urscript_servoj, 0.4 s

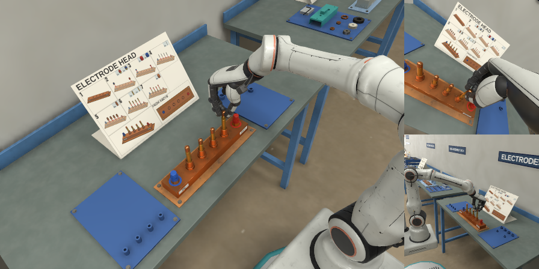R joints 15 -9 117 14 45 -49, 571 -48 150, 2 5 -100, 99 13 3, 6, tips 21 52 176, 33 77 178, 8 80 178, -15 61 79, -31 59 72. Torso joints 408. Base. Camera 46 449 826, 54 -41 -73, -66 -75 -7
servoj([0.2589, -0.1508, 2.0354, 0.2431, 0.7897, -0.8466])
rq_move(245)
set_thumb([0.021, 0.052, 0.176])
set_index([0.033, 0.077, 0.178])
set_middle([0.008, 0.080, 0.178])
set_ring([-0.015, 0.061, 0.079])
set_little([-0.031, 0.059, 0.072])
set_torso([0.408])
set_base([0.000, 0.000, 0.0000])

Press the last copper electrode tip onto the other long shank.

servoj([0.2584, -0.1474, 2.0497, 0.2584, 0.7682, -0.8524])
rq_move(255)
set_thumb([0.021, 0.057, 0.175])
set_index([0.033, 0.074, 0.177])
set_middle([0.008, 0.077, 0.177])
set_ring([-0.015, 0.062, 0.079])
set_base([0.000, 0.000, -0.0003])
